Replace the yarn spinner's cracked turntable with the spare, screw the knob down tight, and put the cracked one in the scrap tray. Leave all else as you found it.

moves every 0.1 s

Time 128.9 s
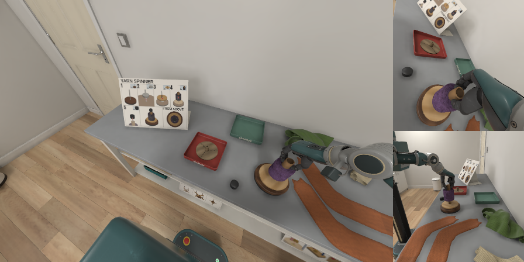C548 R591620311499600503462497592021t515528624i524565625m506563625r489542556l478541551e624561210

hold
R499502499
R499498499
R499495499
R498493499
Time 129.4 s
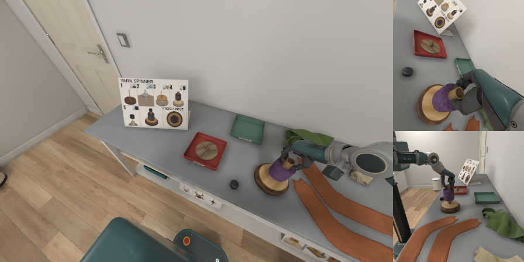C548 R591619311499600502462498592021t515528624i524565625m506564625r489542556l478541551e624561210

R498494499
hold
hold
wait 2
R499501501
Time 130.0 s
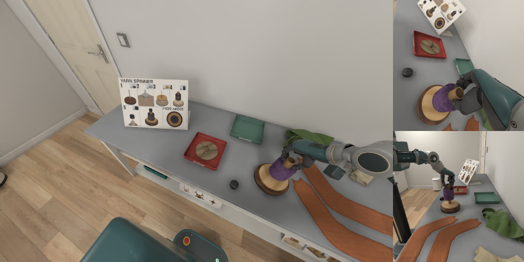C548 R591618310499600502462498592021t515528624i524565625m506564625r489542556l478541551e624561210

R500503502
R500506502
R500506500e501499501
R499504499e501499500
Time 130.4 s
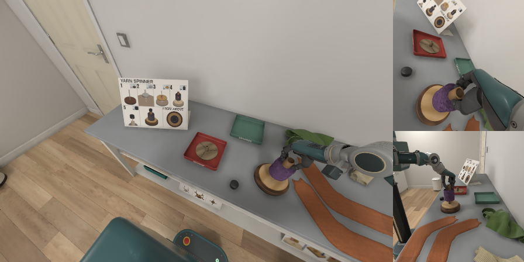C548 R591619311499600502462498592021t515528624i524565625m506564625r489542556l478541551e624561210

Re500500499
hold
hold
hold
R497505499
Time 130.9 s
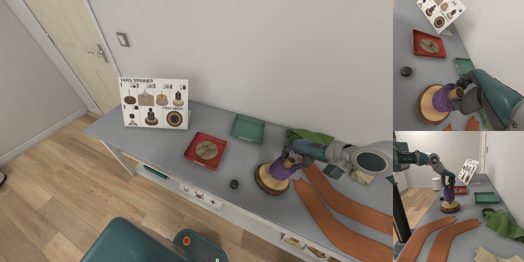C548 R592619311499600503462497592021t515528624i524565625m506563625r489542556l478541551e624560211

R497507499
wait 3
R498506499
hold
hold
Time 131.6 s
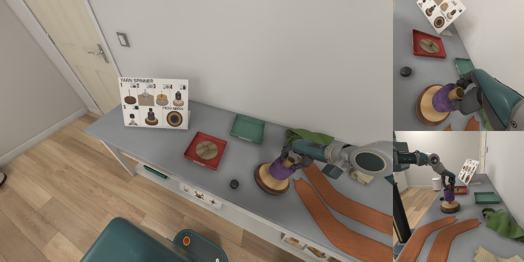C548 R592619312499600503462497592021t515528624i524565625m506563625r489542556l478541551e624560211

R498503499
R498499499
R498496499
R498494499
